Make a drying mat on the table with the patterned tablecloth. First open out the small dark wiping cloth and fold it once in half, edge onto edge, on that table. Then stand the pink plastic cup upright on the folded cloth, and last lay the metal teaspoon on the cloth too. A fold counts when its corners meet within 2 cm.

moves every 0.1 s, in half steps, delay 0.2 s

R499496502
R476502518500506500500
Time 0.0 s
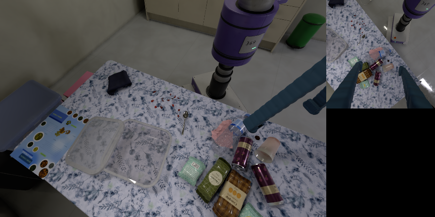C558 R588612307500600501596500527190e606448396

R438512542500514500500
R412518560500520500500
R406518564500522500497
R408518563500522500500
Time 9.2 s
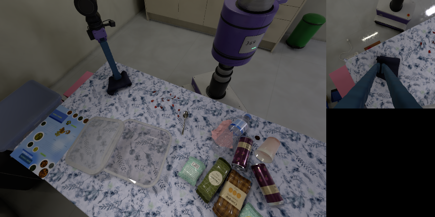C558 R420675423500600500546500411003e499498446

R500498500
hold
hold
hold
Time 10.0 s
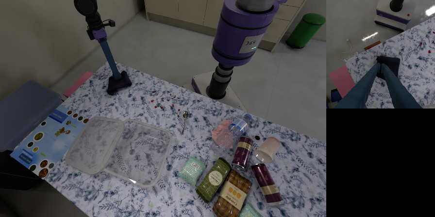C558 R420675423500600500546500411000e499498446

R499484502498500499530
R499482508495500496500
R494486515491500494523
R492492516
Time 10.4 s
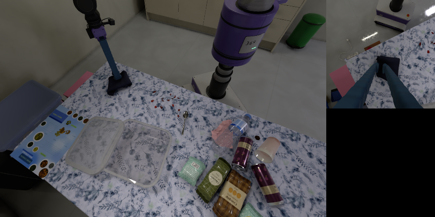C558 R420672424501600499546498411030e499497447

R492494514496500499500
R495502507
R499506504
R500504500
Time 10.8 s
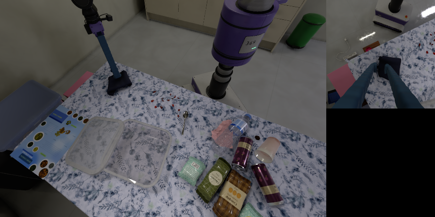C558 R418672427503600495546494411041e498498451

hold
R500498500
hold
hold
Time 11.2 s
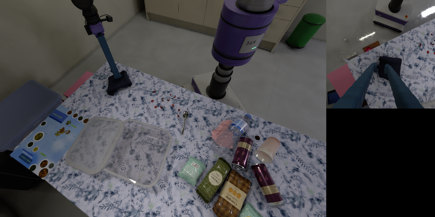C558 R418673427503600495546494411041e498499451

R500502500
R500506500
R500508500
R500508500
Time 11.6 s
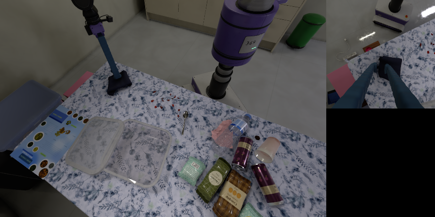C558 R418674427503600495546494411041e497499451

R500508500
R500508500
R500508500
R500508500
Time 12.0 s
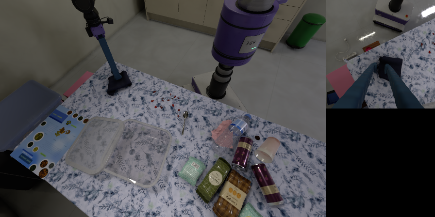C558 R418676427503600495546494411041e497501451

R500498500
hold
R502498501
hold
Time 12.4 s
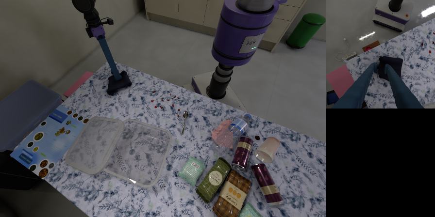C558 R418676427503600495546494411041e497501451

hold
hold
hold
hold
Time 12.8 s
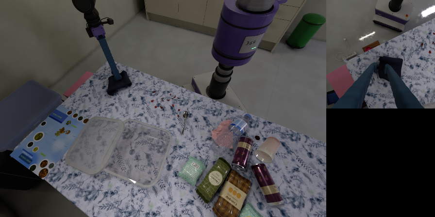C558 R418676427502600495546494411041e497501451

hold
R503498497500500500490
R506498491500500500481
R507498488
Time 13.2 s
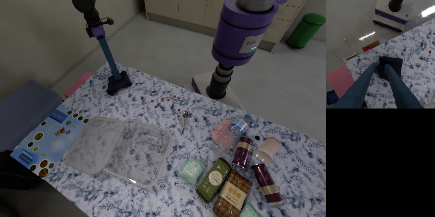C558 R418676426503600495546494411037e497500451

R508500486502500501490
R507500488
R504498489
R503498493
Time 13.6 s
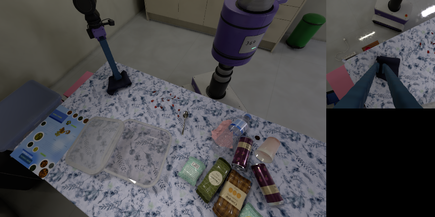C558 R420676424502600496546495411012e498500449

hold
hold
R497500501498500499494
R498500499500500500494
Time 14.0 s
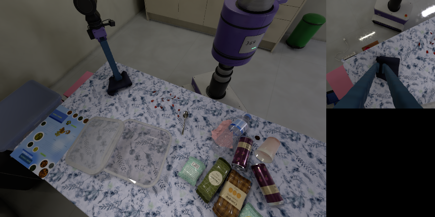C558 R421676423502600496546495411012e498499448

R500500500500500500494
hold
hold
hold
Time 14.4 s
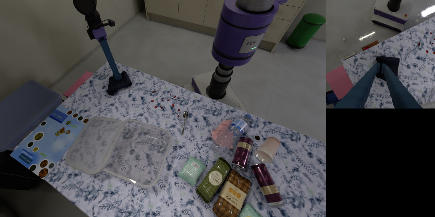C558 R421676423502600495545495411003e498500449

hold
hold
hold
hold
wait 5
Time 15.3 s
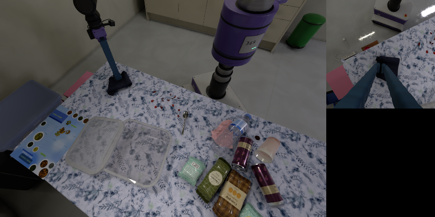C558 R421676423502600495545494411003e498500449

hold
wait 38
R495462507506500502500
R491424512511500504500
R490404513
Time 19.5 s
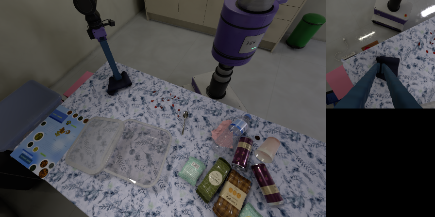C558 R421675423502600495545495411003e499498448

R490416513
R491450512
R497480503
hold
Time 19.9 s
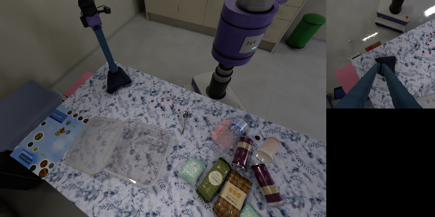C558 R418657426500600499545500411003e504488449

hold
hold
hold
hold
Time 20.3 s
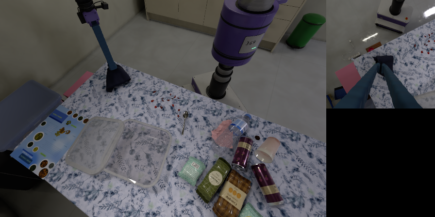C558 R418657426500600500546500411003e504489449

hold
R493460506
R487420512
R487402516
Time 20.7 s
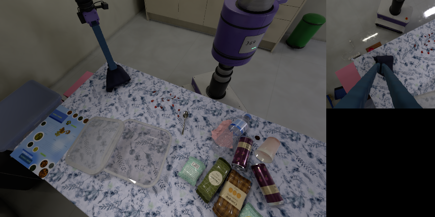C558 R417654426500600500546500411003e504488450

R487408516
R489410513
R492404510
R495406507
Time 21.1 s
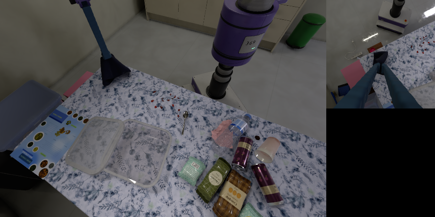C558 R414634429500600500546500411003e509480453

R497414503
R499446502
R500480500
hold
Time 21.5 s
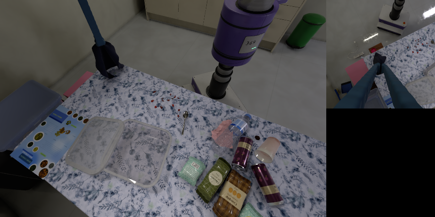C558 R414616430500600500546500411003e513474454

hold
hold
hold
hold
